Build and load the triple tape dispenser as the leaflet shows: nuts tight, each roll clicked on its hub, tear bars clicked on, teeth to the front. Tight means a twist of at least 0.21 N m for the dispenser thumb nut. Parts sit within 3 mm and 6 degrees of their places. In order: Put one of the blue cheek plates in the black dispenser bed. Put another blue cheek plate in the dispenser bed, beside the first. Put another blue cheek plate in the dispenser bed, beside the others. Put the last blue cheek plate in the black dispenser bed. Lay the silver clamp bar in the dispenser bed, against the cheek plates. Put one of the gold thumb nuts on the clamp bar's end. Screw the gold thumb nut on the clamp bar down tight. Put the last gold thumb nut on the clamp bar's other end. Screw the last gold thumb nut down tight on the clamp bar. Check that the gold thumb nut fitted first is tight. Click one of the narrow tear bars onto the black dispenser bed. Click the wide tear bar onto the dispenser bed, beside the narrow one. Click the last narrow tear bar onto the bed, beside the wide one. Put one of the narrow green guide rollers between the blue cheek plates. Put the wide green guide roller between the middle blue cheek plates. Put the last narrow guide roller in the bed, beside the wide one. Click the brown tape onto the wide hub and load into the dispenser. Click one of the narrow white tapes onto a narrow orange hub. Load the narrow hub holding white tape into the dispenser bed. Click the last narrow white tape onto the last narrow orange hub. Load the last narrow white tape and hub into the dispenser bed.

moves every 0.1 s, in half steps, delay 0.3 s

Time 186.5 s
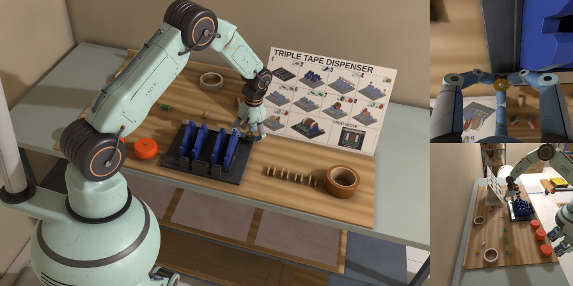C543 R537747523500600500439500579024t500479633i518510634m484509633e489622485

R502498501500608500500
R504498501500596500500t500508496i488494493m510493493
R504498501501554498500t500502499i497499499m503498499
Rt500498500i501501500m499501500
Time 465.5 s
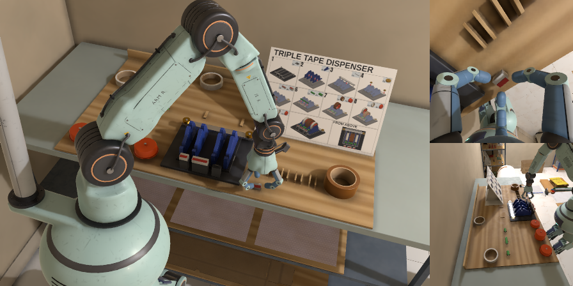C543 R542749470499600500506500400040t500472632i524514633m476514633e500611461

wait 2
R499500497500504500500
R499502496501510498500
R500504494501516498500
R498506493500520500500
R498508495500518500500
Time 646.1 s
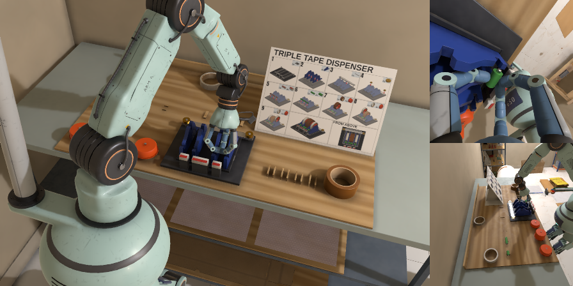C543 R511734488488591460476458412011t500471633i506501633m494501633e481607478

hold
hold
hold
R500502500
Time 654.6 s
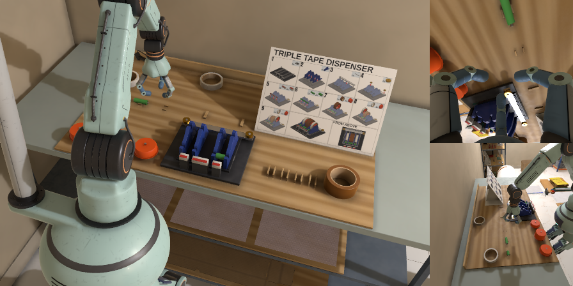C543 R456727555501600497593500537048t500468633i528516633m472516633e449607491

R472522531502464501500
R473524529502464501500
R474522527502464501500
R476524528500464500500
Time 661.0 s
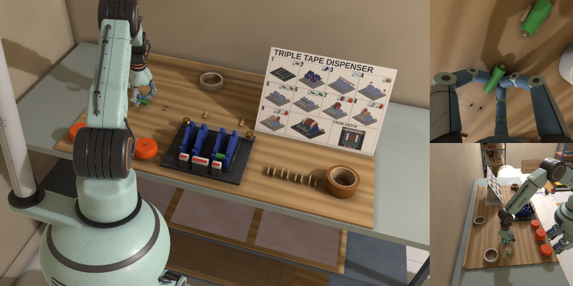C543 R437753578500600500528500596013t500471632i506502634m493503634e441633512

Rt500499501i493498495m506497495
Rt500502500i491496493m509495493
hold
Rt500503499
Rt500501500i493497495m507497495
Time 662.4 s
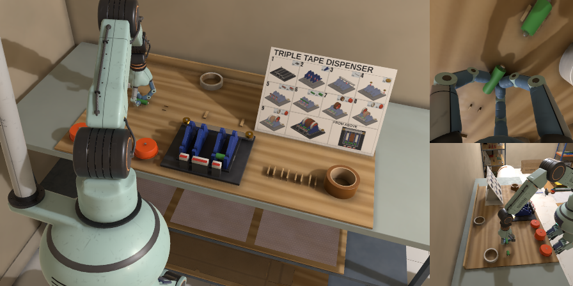C543 R437753578500600500528500596011t500471633i505502633m494502633e441633512

R500490500
R502492501
R501492503
R499494502
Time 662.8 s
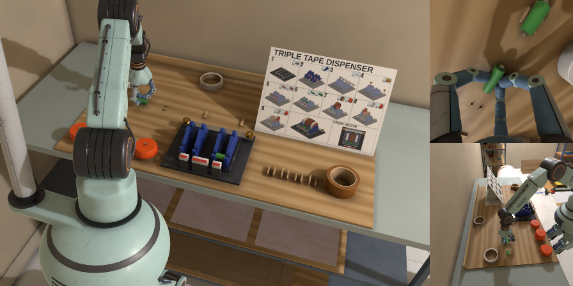C543 R437752578500600500528500596011t500471633i505501633m494501633e441632511

hold
hold
hold
hold
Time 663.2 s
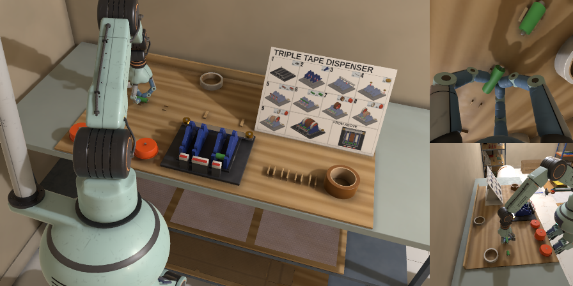C543 R437750578500600500528500596011t500471633i505501633m494501633e441632511

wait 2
R500486500
R502470501
R503458497500502500500
R507454492500506500500
R514458484500516500500
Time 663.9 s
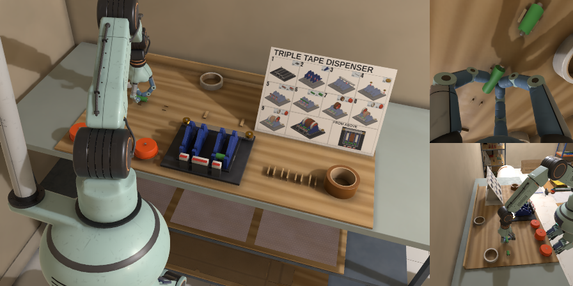C543 R437748578500600500528500596011t500471633i505501633m494501633e441631511

R519468475500530500500
R522474472500536500500
R525478471498536499500
R526478467498538499500
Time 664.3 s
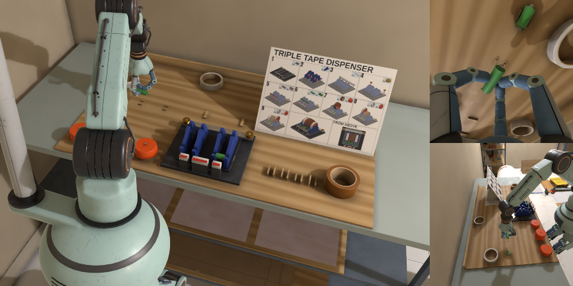C543 R439739576500600500537500593011t500471633i505501633m494501633e442624506

R526478467500538500500
R524478468500536500500
R524478468500536500500
R526480469498536499500
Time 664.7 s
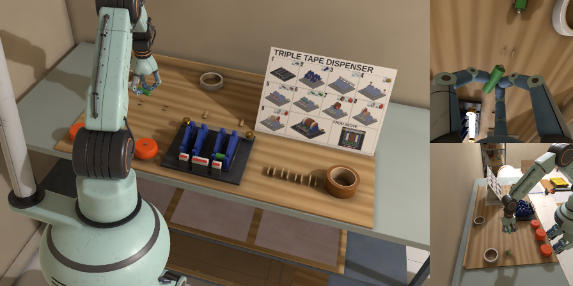C543 R445734569500600500562500579011t500471633i505501633m494501633e444617501

R528482469498536499500
R528480469500536500500
R526480469500536500500
R526484469498536499500
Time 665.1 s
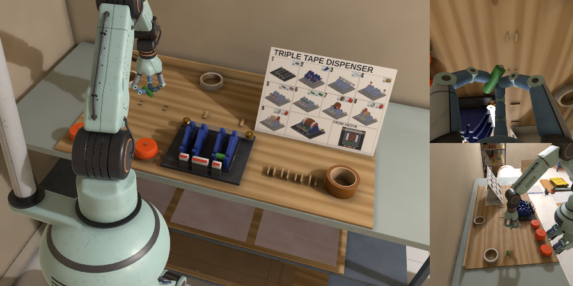C543 R450729562500600500581500559011t500471633i505501633m494501633e447611496

R526486469498536499500
R526488467496536499500
R526492467494536498500
R526492467494536498500
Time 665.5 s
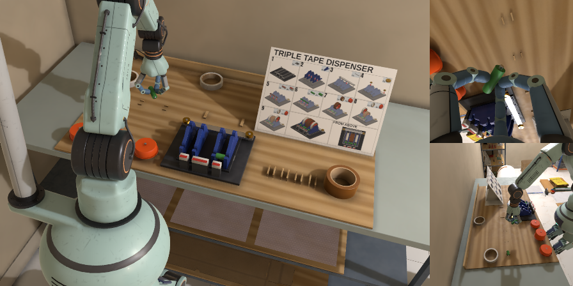C543 R456726555500600500594500534011t500471633i505501633m494501633e449606490

R528492467494536498500
R528492467492536497500
R526494467492536497500
R528496467494536498500
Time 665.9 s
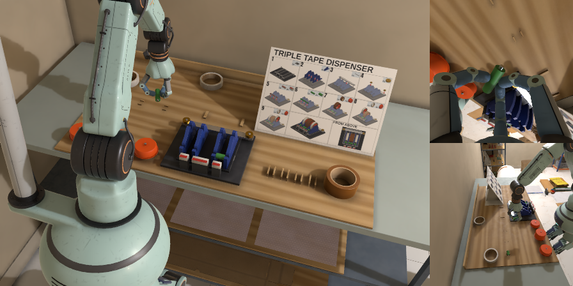C543 R462724547501600497600499507011t500471633i505501633m494501633e451602486

R529496466494536498500
R528496463493536496500
R526496467493534496500
R526496467494536498500
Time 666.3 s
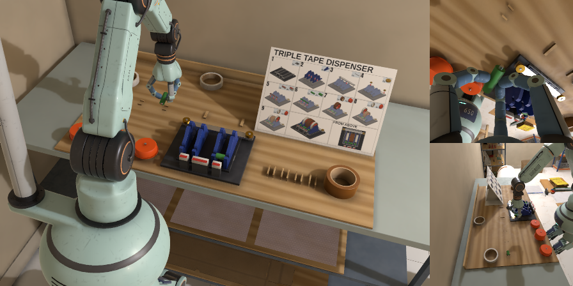C543 R469722540501600492598498479011t500471633i505501633m494501633e454600483

R528496467494536498500
R528494467494536498500
R529492466494536498500
R529494466495536496500
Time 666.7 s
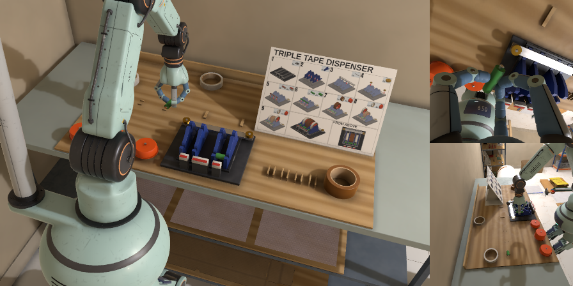C543 R474721532500599487589495454011t500471633i505501633m494501633e456599480

R528496467493534496500
R528494467492534497500
R529494466494536498500
R526496467494536498500
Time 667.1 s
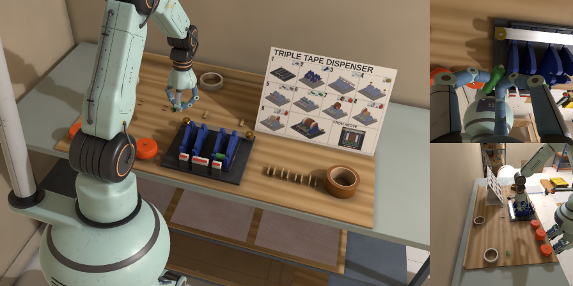C543 R481720524498599484573491432011t500471633i505500633m494501633e458597476

R526498467493536496500
R524502468489534494500
R522504467487534494500
R520506467488532492500
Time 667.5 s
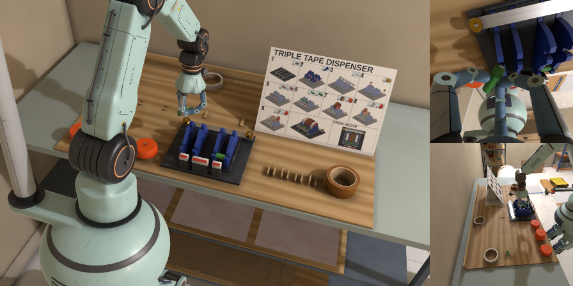C543 R487719516494598481551486415011t500471633i505500633m494501633e461596474

R519506464486532491500
R517508463486532493500
R516508465487534494500
R519506464488534492500
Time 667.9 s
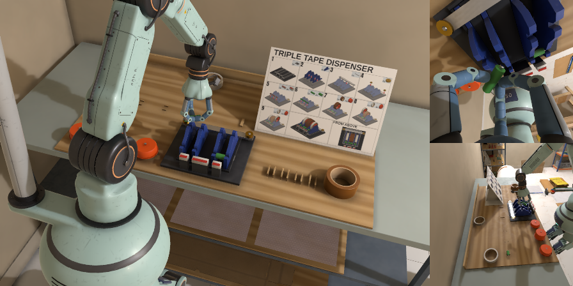C543 R492720508494596474527476407011t500471633i505500633m494501633e463597473

R519504464486532491500
R519504462486532491500
R519506464488532492500
R517514470489528494500
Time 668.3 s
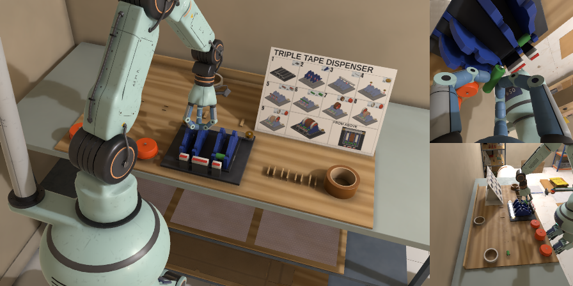C543 R495721500491594467501467406011t500471633i505500633m494501633e466598474

R512526479491522495500
R506542487495512496500
R502550494
R501542498500500500500
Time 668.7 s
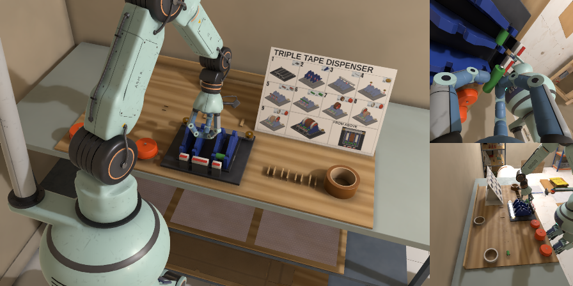C543 R499724493487591461478459411011t500471633i505500633m494501633e470599474

R500530500
hold
R500504500
hold
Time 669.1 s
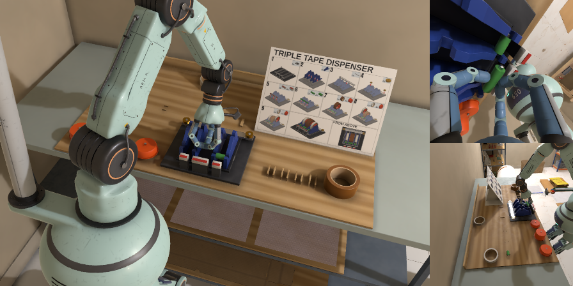C543 R499733491487591460475458413011t500471633i505500633m494501633e475604479

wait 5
R500500500501500503500
R499500502501502504500
R499500502501502504500
R500500500501500504500
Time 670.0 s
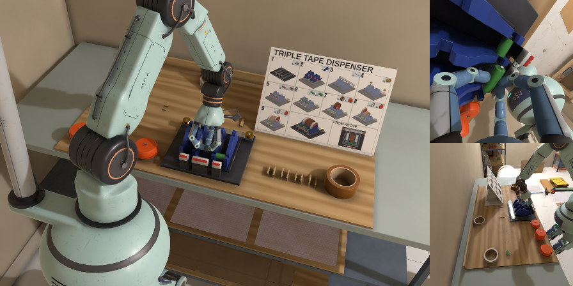C543 R499734491487591460475458413011t500471633i505500633m494501633e475605480

R500500500501500504500
R500500500501502503500
R500500500501502503500
hold
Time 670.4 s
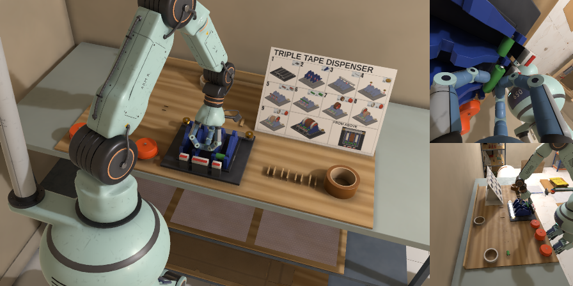C543 R499734492484591461476458413011t500471633i505500633m494501633e476606480

hold
hold
R500502500
R499502497
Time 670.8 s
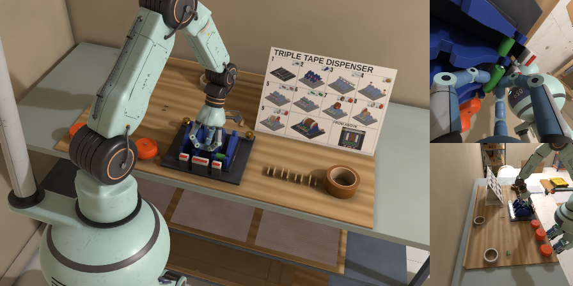C543 R499734492482590462476458413011t500471633i505500633m494501633e477606479

R499504497
R500506500
R500508500
R500508500
R500508500
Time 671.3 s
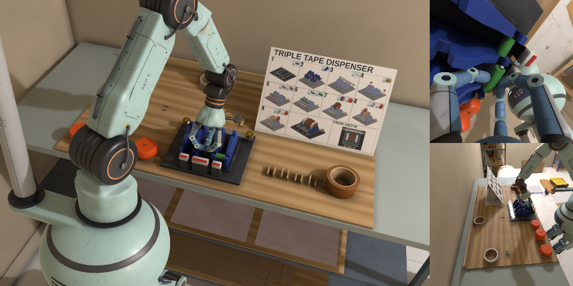C543 R499735491482590462476458413011t500471633i505500633m494501633e477606479

R500508500
R500506500
R500506500
R500508500
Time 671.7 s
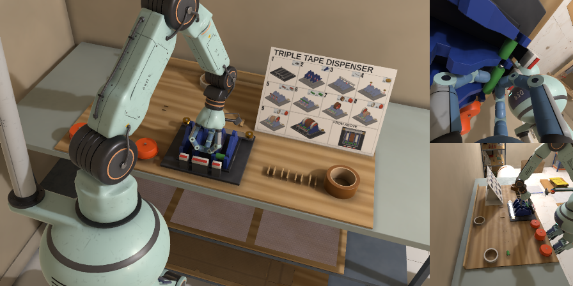C543 R499737491482590462476458413011t500471633i505500633m494501633e478607480

R500508500
R500508500
R500498500
hold
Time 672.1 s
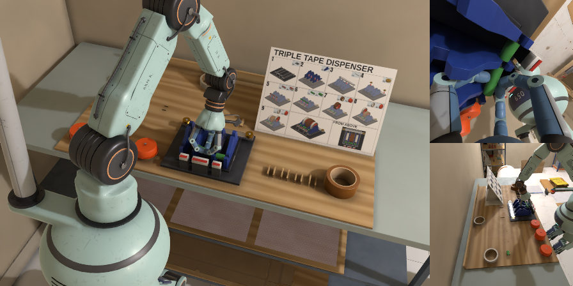C543 R499738491482590461476458413011t500471633i505500632m494501633e478608481

hold
hold
hold
hold
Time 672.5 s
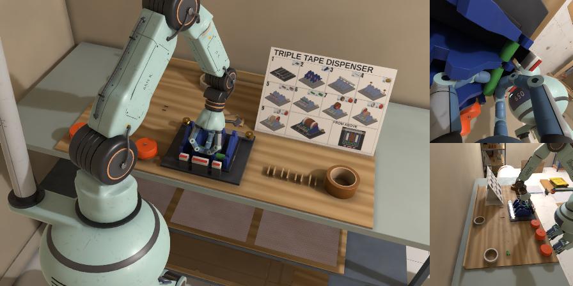C543 R499738491482591462476458413011t500471633i505500632m494501633e478608481

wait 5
Ri493498495m508498495
R500502500t500501500
hold
R502502501
hold
Rm507498495
Ri493499496
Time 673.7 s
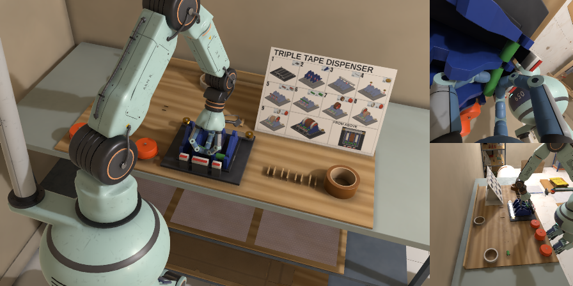C543 R499738491482590462476458413011t500471633i505500632m494501633e478608481

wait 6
R502502501
hold
hold
hold
hold
R500500500
hold
R500502500
hold
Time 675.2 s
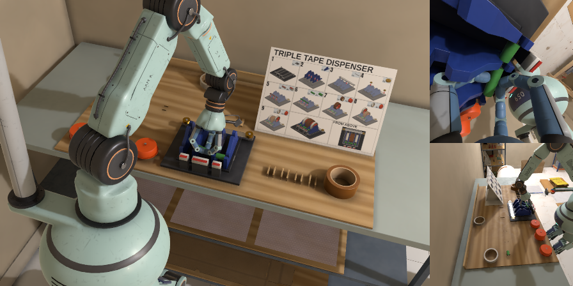C543 R499738491482591462476458413011t500471633i505501633m494501633e479608481

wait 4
R503500499
hold
R503502499
hold
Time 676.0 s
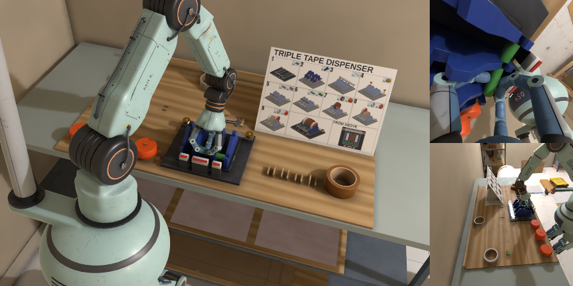C543 R499738491482591462476458413011t500471633i505501633m494501633e479608481

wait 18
R500496500i493498495m508498495
R500492500
R500492500
R500490500
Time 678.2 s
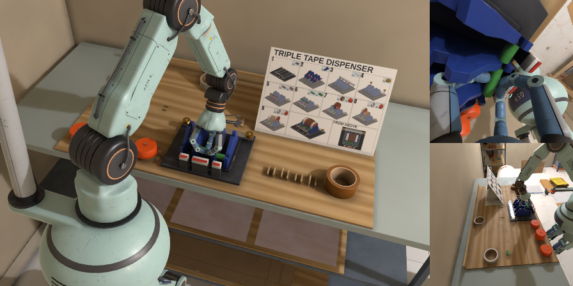C543 R500738491482591462476458413011t500471633i505501632m494501633e479608481

R497488501
R498488499
R500490500
R500490500
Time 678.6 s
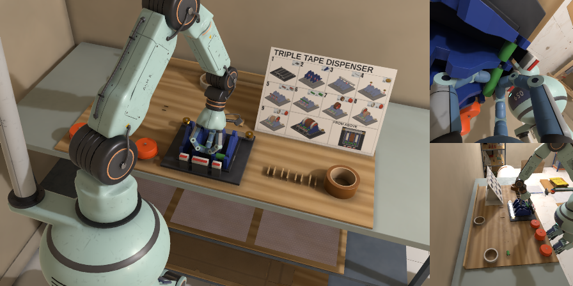C543 R500736491482591462476458413012t500471633i505500632m494501633e478607480

R500488500
R501488498
R505494498
R507498498
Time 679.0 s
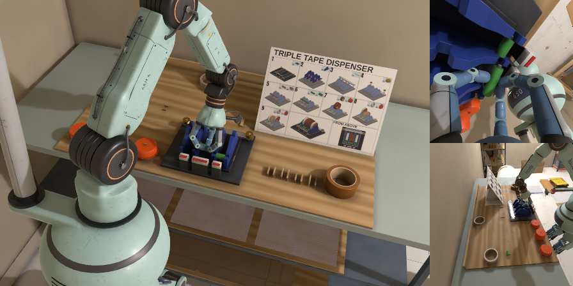C543 R499734491482591462476458413012t500471633i505500632m494501633e477606479

R507500498
R507500498
hold
hold
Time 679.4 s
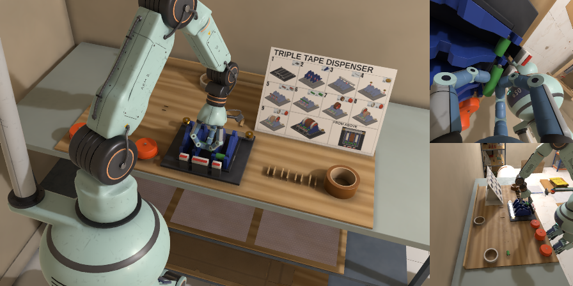C543 R500732491482590462476458413012t500471633i505500632m494501633e477605478

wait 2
R500502500
R500506500
R502506501
R502506501
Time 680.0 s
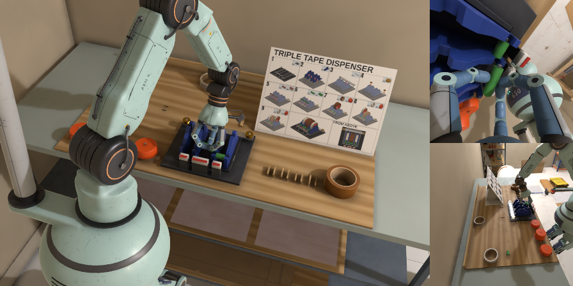C543 R501733491482590462476458413012t500471633i505500632m494501633e477605478

R500506500
R500506500
R500504500
R500504500
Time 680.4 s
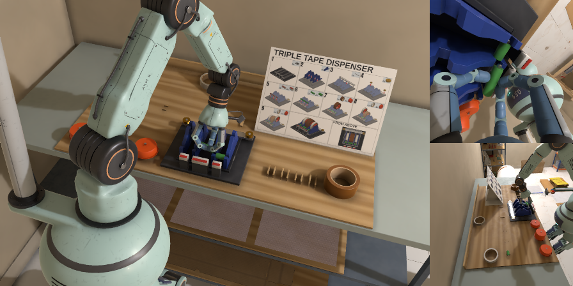C543 R501734491482590462476458413012t500471633i505500632m494501633e478606479

R498504499
R498504499
R500506500m508498495
hold
